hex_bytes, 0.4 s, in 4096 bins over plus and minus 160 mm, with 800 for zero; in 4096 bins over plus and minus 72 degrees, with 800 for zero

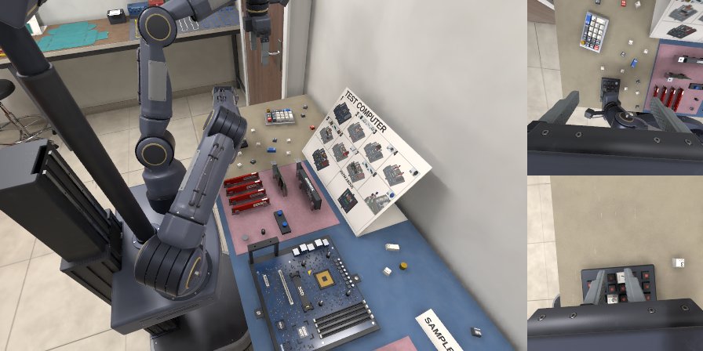R -175 716 911, -11 93 34, 95 0 31, 28. L -25 398 913, 0 100 0, 32 0 -95, 110. Base. Camera 770, -2 74 67, 100 2 0

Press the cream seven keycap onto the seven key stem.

7DA7B685F800800800BFA800800800800800800000800800800
